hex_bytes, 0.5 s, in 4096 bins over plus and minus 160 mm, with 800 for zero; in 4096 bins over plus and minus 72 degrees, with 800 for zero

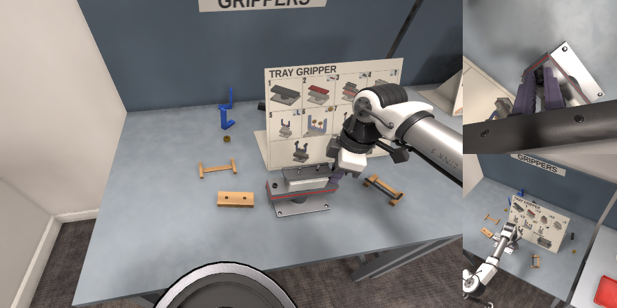R 268 443 327, 0 100 1, -32 1 -95, 12. Base. Camera 526, 0 74 68, 100 0 0

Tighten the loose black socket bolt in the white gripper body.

7FA7E78027FC80362CC18800800800
